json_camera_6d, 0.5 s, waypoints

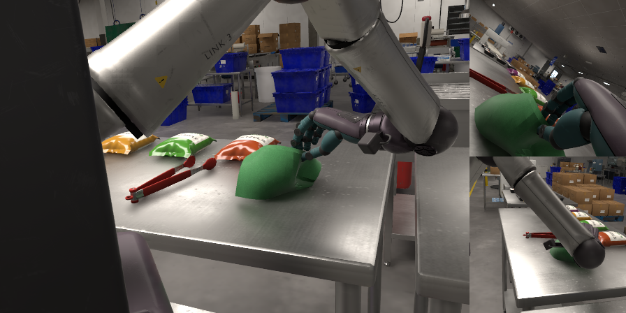R 129 -11 760, -48 56 67, -53 -80 29, 5, tips 15 36 125, 21 57 125, 4 56 125, -13 50 122, -27 52 109. Camera 297, -7 -96 -27
{"arm": {"position": [0.129, -0.011, 0.760], "rotation": [-0.696, 0.221, -0.683, -0.534, -0.795, 0.287], "gripper": 0.005, "thumb": [0.015, 0.036, 0.125], "index": [0.021, 0.057, 0.125], "middle": [0.004, 0.056, 0.125], "ring": [-0.013, 0.050, 0.122], "little": [-0.027, 0.052, 0.109]}}

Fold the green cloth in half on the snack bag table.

{"arm": {"position": [0.129, -0.010, 0.759], "rotation": [-0.696, 0.220, -0.684, -0.535, -0.794, 0.289], "gripper": 0.003, "thumb": [0.015, 0.038, 0.124], "index": [0.021, 0.056, 0.125], "middle": [0.004, 0.055, 0.125], "ring": [-0.013, 0.051, 0.122], "little": [-0.027, 0.052, 0.109]}}
